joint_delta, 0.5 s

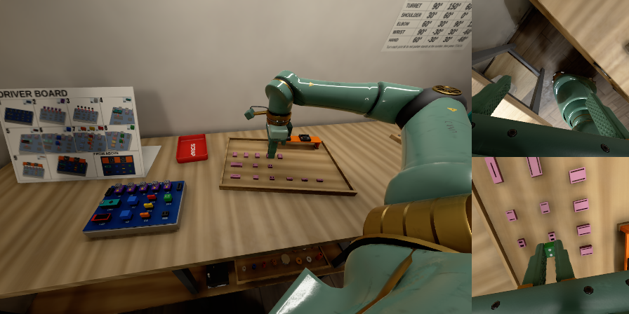R joints 132 78 -116 113 -119 109 -51, 442 -408 77, 1 0 -100, 75 -66 0, 13. L joints 145 64 -107 103 164 -136 90, 451 359 237, 0 0 -100, 0 -100 0, 110. Torso joints 231. Base. Head -38 40. Camera 181 -52 415, 61 -47 -64, -61 -79 0

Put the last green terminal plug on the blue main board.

R471367551553564470666487 L504500499499504497502500 T498 B500500500
